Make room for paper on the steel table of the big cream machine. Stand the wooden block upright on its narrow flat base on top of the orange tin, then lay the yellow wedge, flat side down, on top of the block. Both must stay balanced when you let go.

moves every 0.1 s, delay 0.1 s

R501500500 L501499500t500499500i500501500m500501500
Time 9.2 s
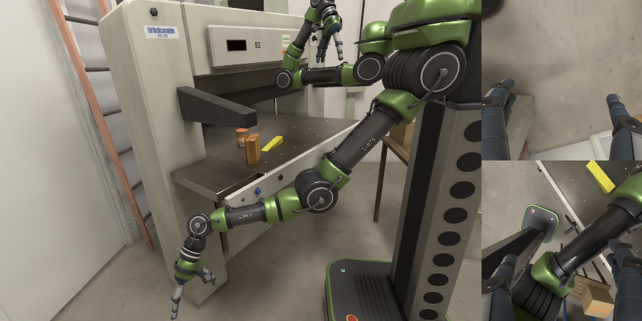C521 R595501518499600500478500598126t500425646i512574647m488574647e560519562 L446662383497600500435498424126t500575645i512426647m488426647e544586397

L501493502498501499500t500491500i500509500m500509500
L500483506496503498500t500488500i500512500m500512500
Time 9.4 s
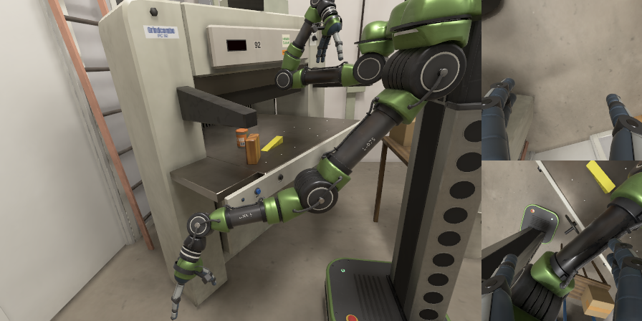C521 R595501518499600500478500598126t500425646i512574647m488574647e560519562 L446661383497600500435498424126t500573646i512429647m488429647e544586397

L499469510493506498500t500489500i500511500m500511500
L498456514491508497500t500489500i500511500m500511500
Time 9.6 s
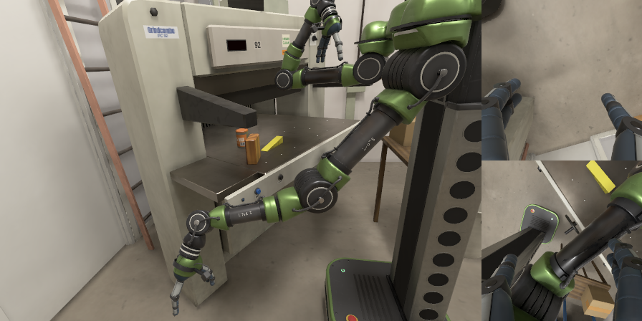C521 R595501518499600500478500598126t500425646i512574647m488574647e560519562 L446658384498600497433496426110t500564646i512437647m488437647e544587398

L499443515490509497500t500489500i500511500m500511500
L499433515490509497500t500489500i500511500m500511500
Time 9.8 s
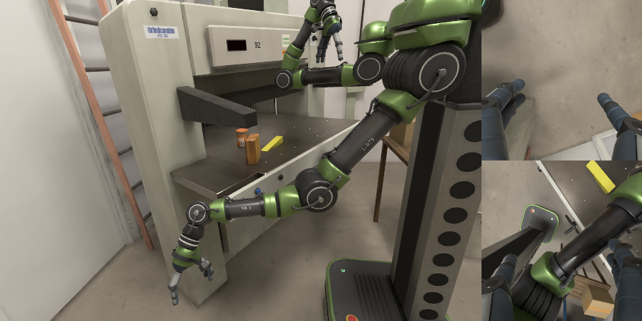C521 R595501518499600500478500598126t500425646i512574647m488574647e560519562 L445650387499600491429493430097t500558646i512443647m488443647e545587400

L499427514491508498500t500497500i500502500m500502500
R502499499 L499424513492507499500t500485500i500511500m500511500
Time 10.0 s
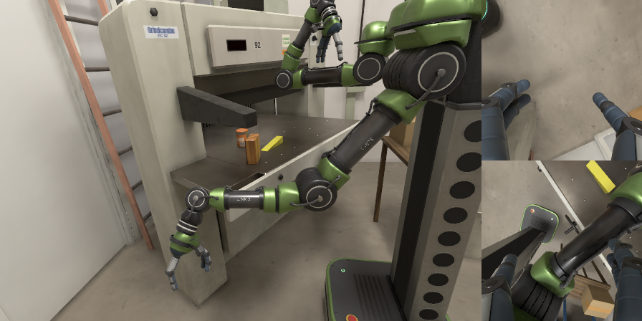C521 R595501519499600500478500598126t500425646i512574647m488574647e560519562 L445639389499599486426490433087t500553646i512448647m488448647e545587402

L501422512493507500500t500498500i500501500m500501500
L502421511495507501500t500486499i500511500m500511500
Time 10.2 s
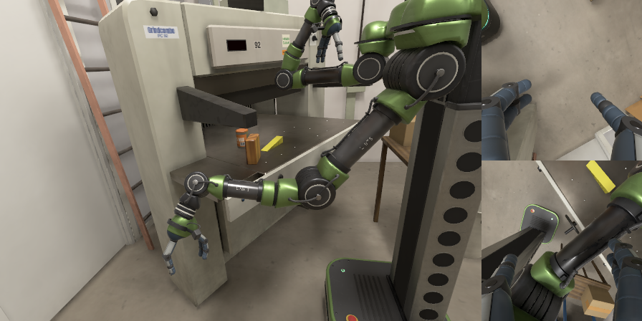C521 R595501518499600500478500598126t500425646i512574647m488574647e560519562 L445627391498598482424487437076t500546646i512453647m488453647e545587403

L504422511496507501500t500503500i500499500m500499500
L505422511497506502500
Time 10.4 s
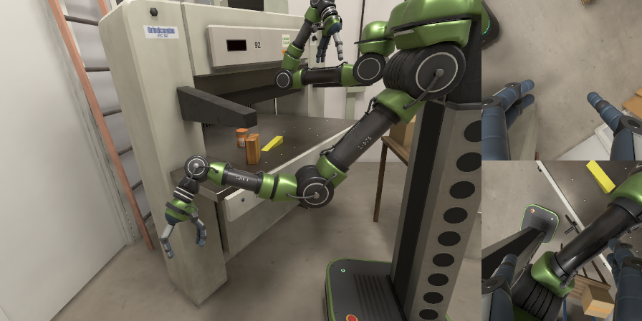C521 R595501518499600500478500598126t500425646i512574647m488574647e560519562 L445615392497598480421485440071t500543646i512455647m488455647e544586404

L507422511498506504500
L508422512499507505500
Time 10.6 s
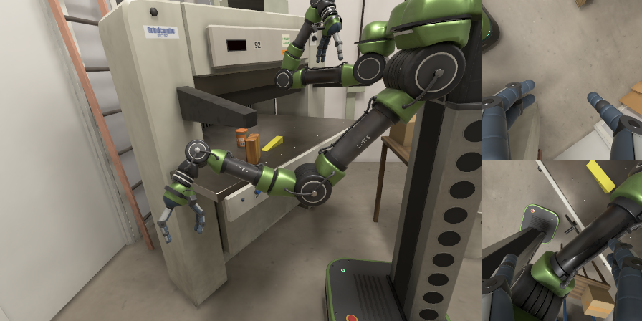C521 R595501518499600500478500598126t500425646i512574647m488574647e560519562 L446603394494598479420483443079t500548646i512452647m488452647e542585405

L510423513500507506500
L512423514500508507500
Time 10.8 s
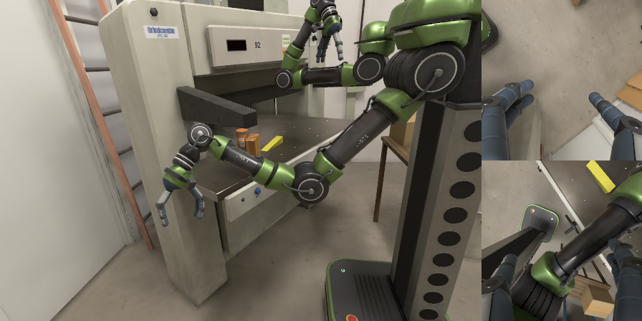C521 R595501518499600500478500598126t500425646i512574647m488574647e560519562 L447591396490597479418480446080t500549646i512452647m488452647e541583406

L514424517501508508500
L516425519502509509500
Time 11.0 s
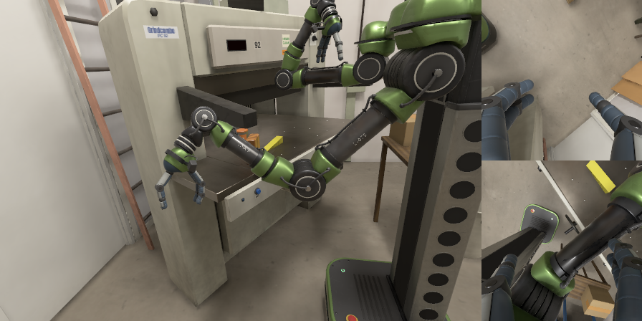C521 R595501518499600500478500598126t500425646i512574647m488574647e560519562 L449579399485597480417477450080t500549646i512452647m488452647e540582408

L519426522502510510500
L521428524503510510500
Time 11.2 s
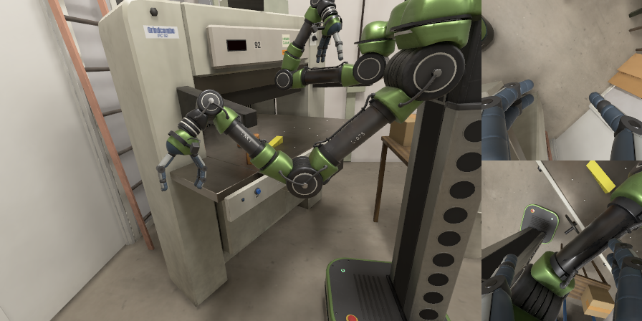C521 R595501518499600500478500598126t500425646i512574647m488574647e560519562 L451567402479596482416473454080t500549646i512452647m488452647e538580409

L523431528503511511500
L525433532504511512500
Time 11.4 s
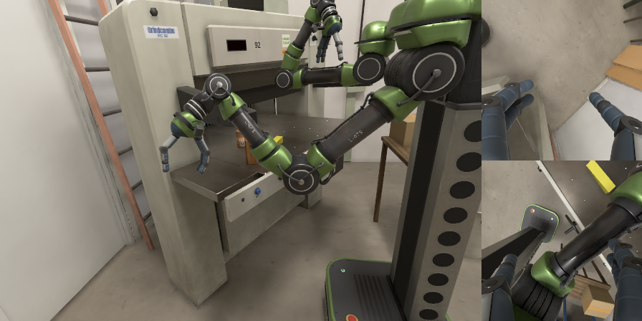C521 R595501518499600500478500598126t500425646i512574647m488574647e560519562 L455556406472595485415469458080t500549646i512452647m488452647e536577411

L526439535504512512500
L527445535505511512500
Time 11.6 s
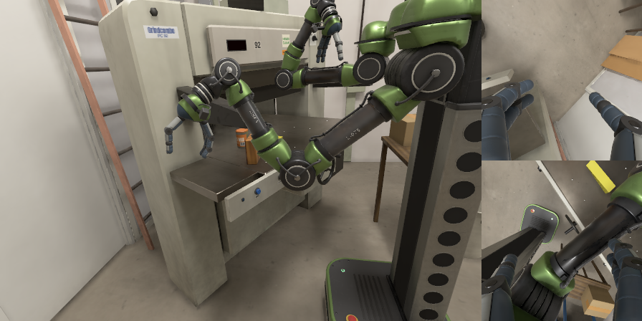C521 R595501518499600500478500598126t500425646i512574647m488574647e560519562 L459546411465593489415464463080t500549646i512452647m488452647e535575414

L525455532504510510500
L522465528504509508500
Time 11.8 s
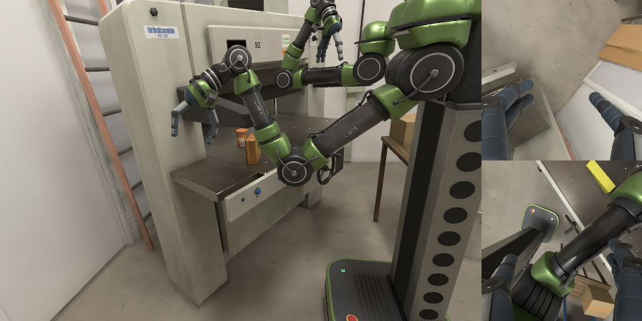C521 R595501518499600500478500598126t500425646i512574647m488574647e560519562 L463538417459591494415459467080t500549646i512452647m488452647e534573417

L516476520503507506500
hold
